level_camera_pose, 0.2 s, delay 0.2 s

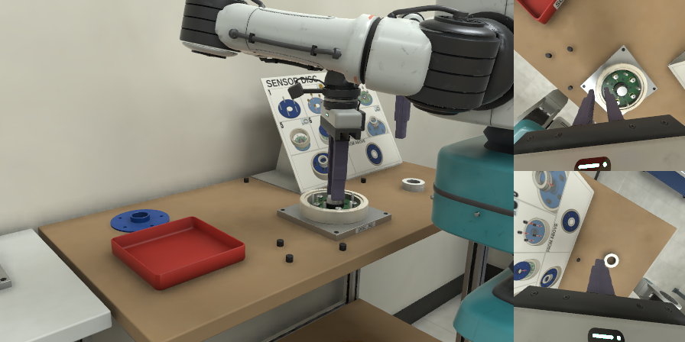R 359 265 1213, 0 100 0, 84 0 -55, 0. L 153 315 915, -1 100 0, -8 -1 100, 23. Base. Camera 1236, 0 29 96, 100 0 0
R590566553500600500584500445000 L538579479499600500492499600023 B500500500

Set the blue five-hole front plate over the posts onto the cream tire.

L517576481495600500492500600049
